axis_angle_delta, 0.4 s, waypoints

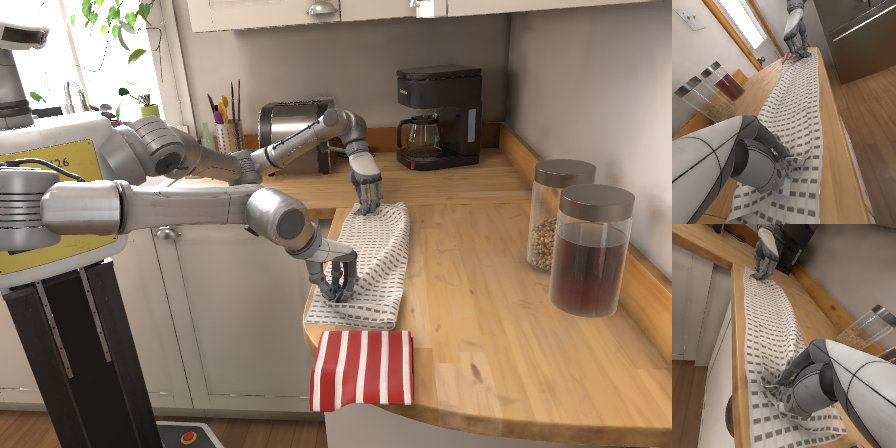R 492 378 22, 0 2 -100, -11 99 2, 0, tips 19 54 130, 26 63 137, 5 57 135, -11 53 131. L 186 729 22, 1 0 -100, -96 29 -1, 0, tips 20 -56 129, 25 -66 137, 5 -59 135, -11 -55 131. Camera 1133 -75 492, -74 55 -38, 62 78 -7

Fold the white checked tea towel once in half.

right position: 0.2 0.1 0.0; rotation: 0.02 -1.00 0.05 0.1; thumb: 0.4 3.1 -2.0; index: -0.6 -3.0 -1.4; middle: 0.1 -1.2 -0.7; ring: 0.0 0.1 0.0
left position: 0.0 0.0 0.0; thumb: 0.3 -2.8 -1.8; index: -0.4 3.0 -1.3; middle: 0.0 1.2 -0.6
